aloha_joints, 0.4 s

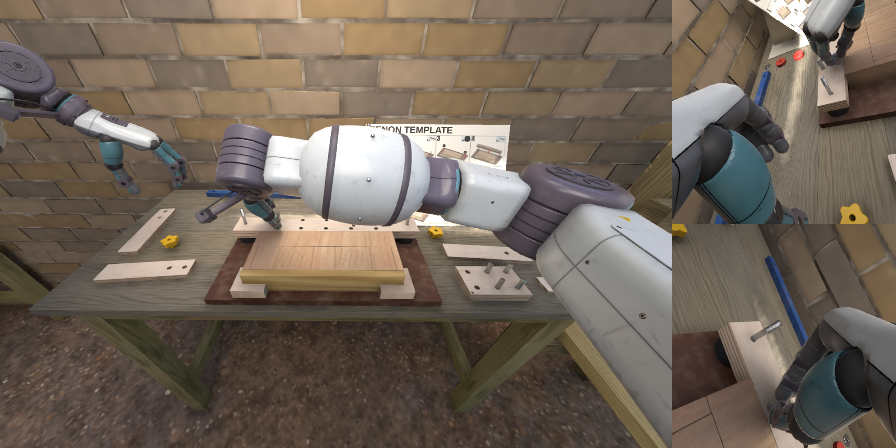R joints 123 9 -83 106 44 -85 47, 692 240 95, 29 -19 -94, 73 68 8, 0, tips 22 44 153, 25 69 155, 9 56 78. L joints 107 78 -52 90 111 -82 -42, 690 529 175, 1 0 -100, -57 82 0, 68, tips 21 -14 153, 29 -102 155, 6 -102 155. Torso joints 283. Camera 262 13 427, 79 12 -60, 15 -99 0
[1.866, 1.364, -0.899, 1.578, 1.939, -1.436, -0.736, 0.57, 0.021, -0.014, 0.153, 0.029, -0.102, 0.155, 0.006, -0.102, 0.155, 2.140, 0.156, -1.448, 1.855, 0.776, -1.486, 0.819, 0.00, 0.022, 0.044, 0.153, 0.025, 0.069, 0.155, 0.009, 0.056, 0.078, 0.283]

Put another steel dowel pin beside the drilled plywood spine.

[1.866, 1.364, -0.899, 1.579, 1.939, -1.436, -0.736, 0.57, 0.021, -0.013, 0.153, 0.029, -0.102, 0.155, 0.006, -0.102, 0.155, 2.138, 0.157, -1.449, 1.856, 0.775, -1.486, 0.820, 0.01, 0.022, 0.041, 0.153, 0.024, 0.073, 0.155, 0.009, 0.056, 0.078, 0.283]
